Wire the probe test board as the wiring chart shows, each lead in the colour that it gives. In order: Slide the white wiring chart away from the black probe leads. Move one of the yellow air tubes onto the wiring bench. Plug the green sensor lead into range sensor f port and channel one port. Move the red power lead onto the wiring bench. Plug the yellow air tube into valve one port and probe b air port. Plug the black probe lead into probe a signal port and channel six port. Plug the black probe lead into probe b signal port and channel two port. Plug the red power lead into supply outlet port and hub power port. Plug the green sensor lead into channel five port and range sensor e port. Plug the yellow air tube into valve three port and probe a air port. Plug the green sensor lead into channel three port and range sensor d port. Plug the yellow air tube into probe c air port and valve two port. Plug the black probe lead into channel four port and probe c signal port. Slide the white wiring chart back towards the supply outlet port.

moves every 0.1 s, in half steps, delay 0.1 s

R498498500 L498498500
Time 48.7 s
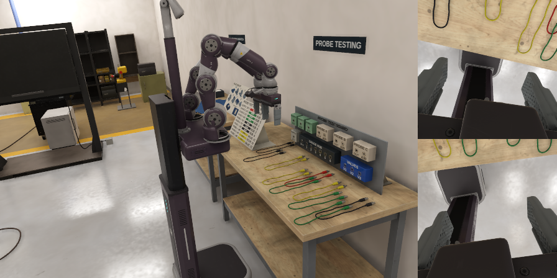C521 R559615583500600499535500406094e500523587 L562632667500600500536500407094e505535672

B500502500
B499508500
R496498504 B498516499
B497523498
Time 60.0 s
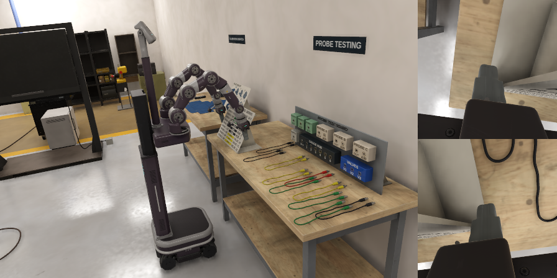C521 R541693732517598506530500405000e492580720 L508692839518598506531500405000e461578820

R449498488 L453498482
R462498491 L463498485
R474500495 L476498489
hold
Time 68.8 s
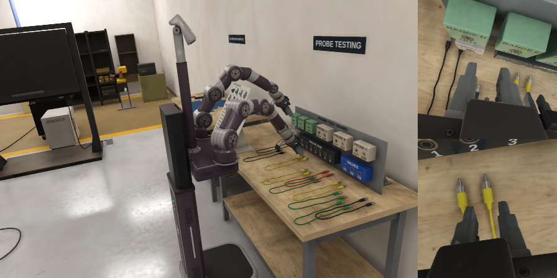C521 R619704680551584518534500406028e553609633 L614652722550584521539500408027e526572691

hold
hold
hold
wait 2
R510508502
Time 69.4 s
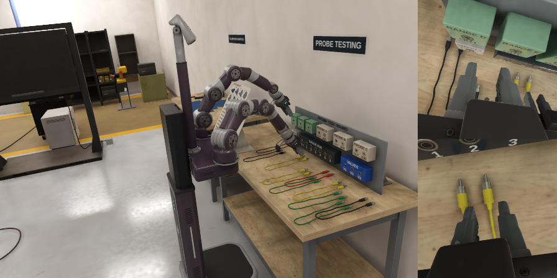C521 R620704680551584519535500406028e553609633 L614652722550584521539500408027e526572691

R520520505
R526530505500502500500
R528532507
R520528505
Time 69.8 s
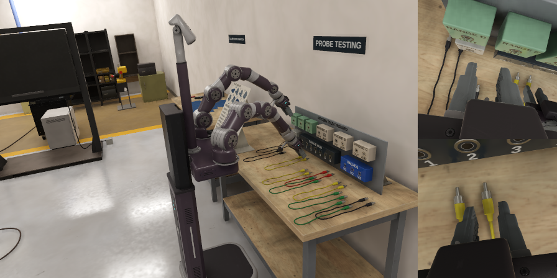C521 R625709681551584518534500406028e556614634 L614652722550584521539500408027e526572691

R512520502
R506514500
R500512500
R498508500
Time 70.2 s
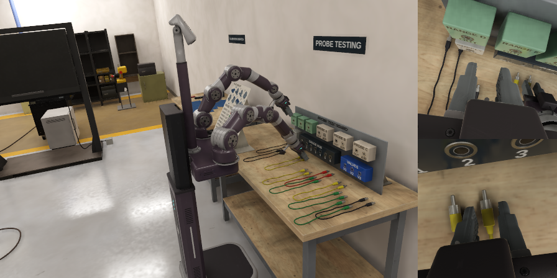C521 R627714682551584518534500406028e559620636 L614652722550584521539500408027e526572691

R498506498
R498504498
R498502498
hold
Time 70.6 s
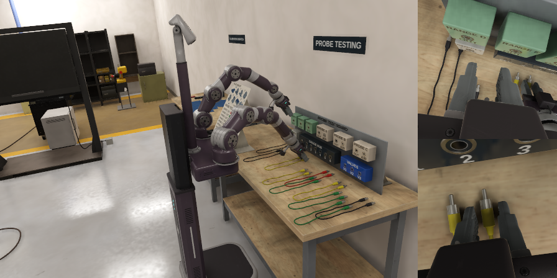C521 R627715682551584518534500406028e559622636 L614652722550584521539500408027e526572691

hold
R498500498500500500472
hold
hold
hold
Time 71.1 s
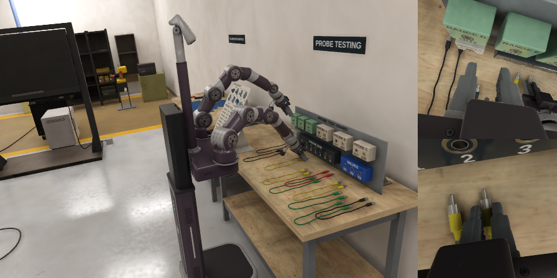C521 R627715683551584518534500406014e559622636 L614652722550584521539500408027e526572691

R500498496
R498480496
R498456494 L498500496
R497440482500504500500 L495510482500498500500
R497438462500510500500 L495522464500496500500
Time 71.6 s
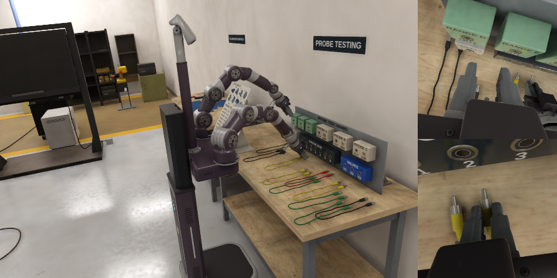C521 R627711682551584518534500406013e558618635 L614653722550584521539500408027e526572691

R502446434500516500500 L496534444500492500500
R505458412500522500500 L496546430500490500500
R507462402500524500500 L494552422500492500500
R505464402498524502500 L494552422500492500500
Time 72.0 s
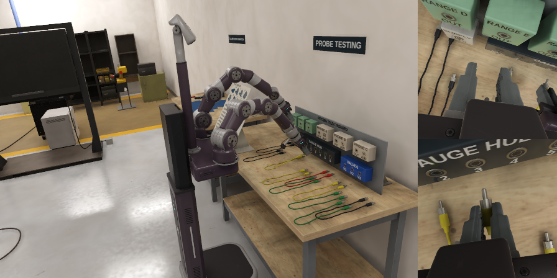C521 R628699669554583513523501403013e556606628 L614660711549584524544500410027e528574686

R503466402498524502500 L494552422500490498500
R505466402498524500500 L492554424500490498500
R505466408498524500500 L492562434500492500500
R503468416498522500500 L494572448500492500500
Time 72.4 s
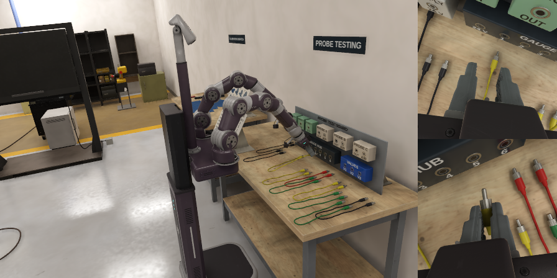C521 R629692648555584504506501400013e554598618 L613673694547584528550500413027e532580676

R502476434500518500500 L497578468
R501484456500512500500 L498576488498498500500
R499490478 L496562498498498500500
R498494494498502500500 L496540502
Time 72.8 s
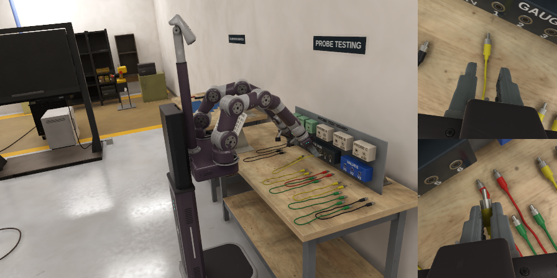C521 R630687634555584497493501400013e552593611 L612690686546584529553501415027e537592672

R498498498 L498518502
L498504502500500498500
hold
hold
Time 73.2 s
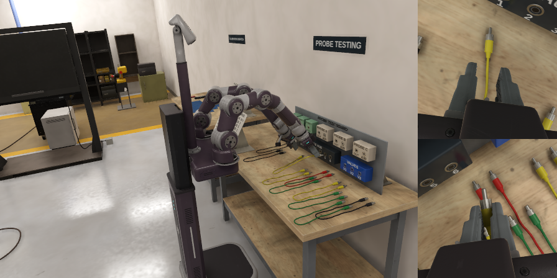C521 R630686633555584496492500400013e552593611 L612696686546584530554500416027e538596671

hold
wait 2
R496498502
hold
hold
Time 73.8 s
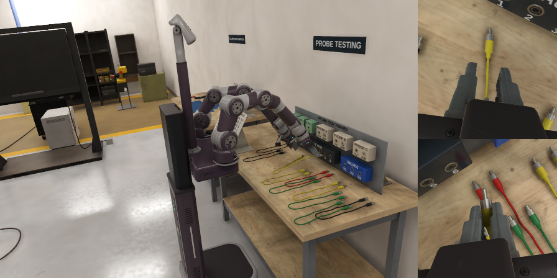C521 R630687633555584496492500400013e552593611 L612695686546584529554500416027e538596671

hold
hold
L510512506500494500500
L522528511500486500500
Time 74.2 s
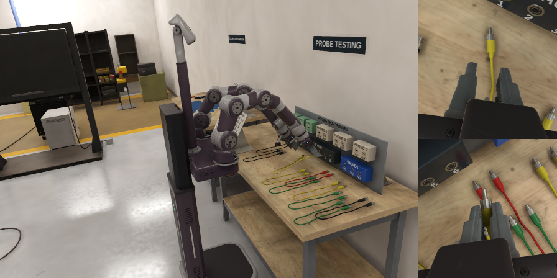C521 R630687633555584496492500400013e552593611 L612695686546584529554500416027e538596671

L530540515500482500500
L535544517500480500500
L535544517500482500500
L533542517500484498500
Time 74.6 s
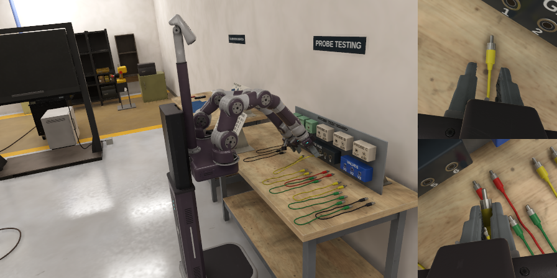C521 R630687633555584496492500400013e552593611 L619704689541584535564501423027e545607671

L522536515500490498500
L512528512
L506518506
L500512502
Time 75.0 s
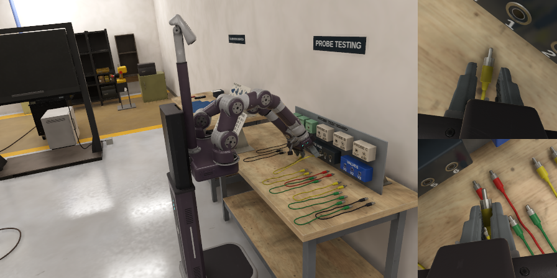C521 R630687633555584496492500400013e552593611 L625712693538584538570500429027e550618672

L498508500
L498506500
L498504500
L498504500
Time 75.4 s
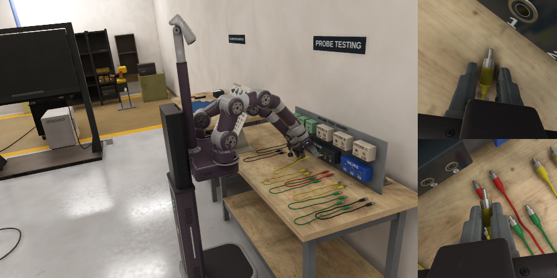C521 R630687633555584496492500400013e552593611 L625715693539584538570500429027e550620672

hold
hold
L498498500500500500473
hold
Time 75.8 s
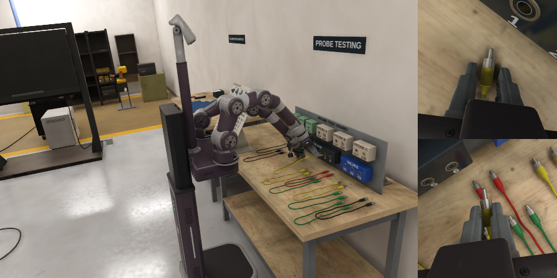C521 R630687633555584496492500400013e552593611 L625715693539584538570500428027e550621672

hold
hold
L498494500
L496476500
R498494500 L496452498
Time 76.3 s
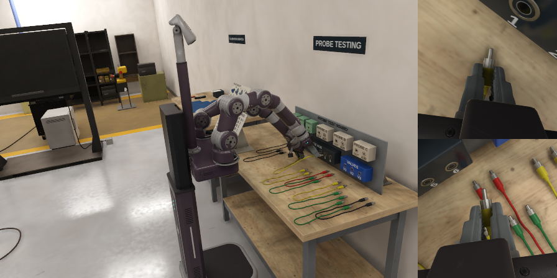C521 R630687633555584496492500400013e552593611 L625715693539584538570500428013e550620672

R504478502500494500500 L494430498500504500500
R512456506500488500500 L494414498500510500500
R520436509500482500500 L498402498500516500500
R526420513500478500500 L500396500500522502500
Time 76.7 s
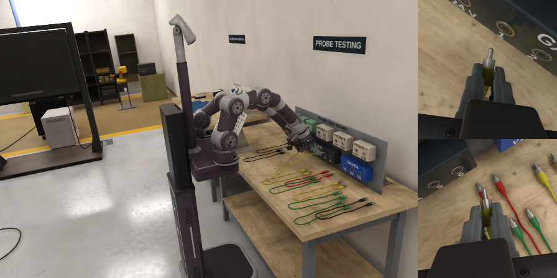C521 R632682634555584498497500400013e552589611 L625701692541584536567500426013e547608673

R529410517500476500500 L500396498500524502500
R525408517500478500500 L502394498500522500500
R521408519502480500500 L504394498500520500500
R517408522500482500500 L506394498500520502500
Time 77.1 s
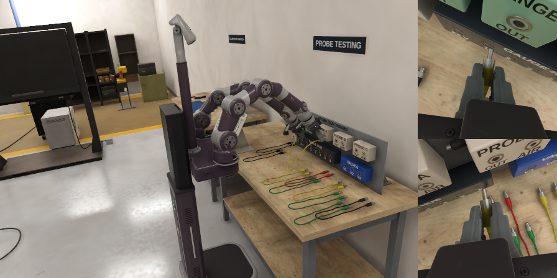C521 R638663637554584507514500401013e553578608 L625678692547584529553500415013e541590675

R513410522500482500500 L506392498500520502500
R511418522500484500500 L506394498500518500500
R508436516500490500500 L506398498500518500500
R504456512500492500500 L506402500500518500500
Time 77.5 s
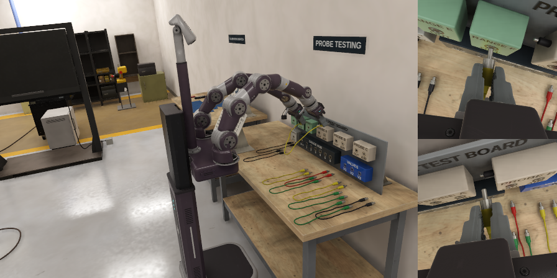C521 R641644642552584514527500404013e551573607 L627655691550584522540500408013e534579677

R502478506 L504426500498514500500
R500492500 L502450498498508500500
L500472498500504500500
hold
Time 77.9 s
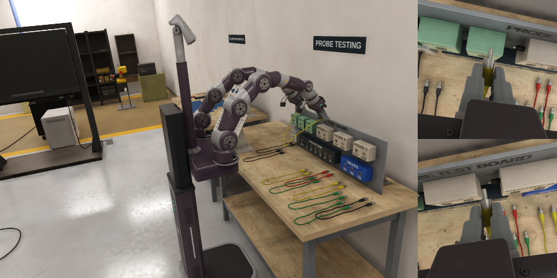C521 R642638643552584516530500405013e551572607 L628639691552584516531500405013e530574678

hold
hold
hold
hold
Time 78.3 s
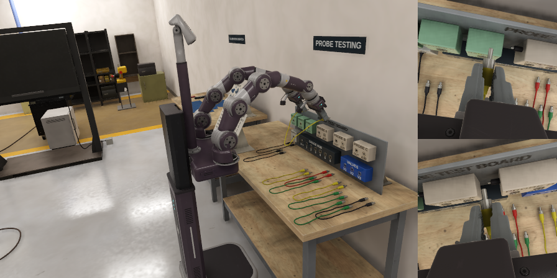C521 R642638643552584516530500405013e551572607 L628638691552584516530500405013e530574678

L496498500
hold
hold
hold
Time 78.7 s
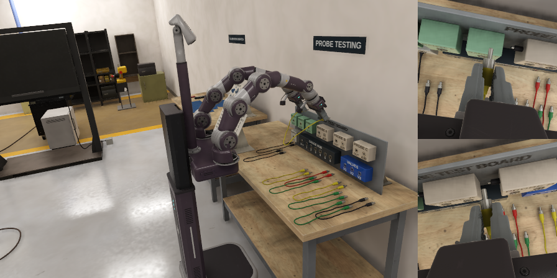C521 R642638643552584516530500405013e551572607 L628638691552584516530500405013e530574678

B500501500
B500505500
B500512500
B500520500
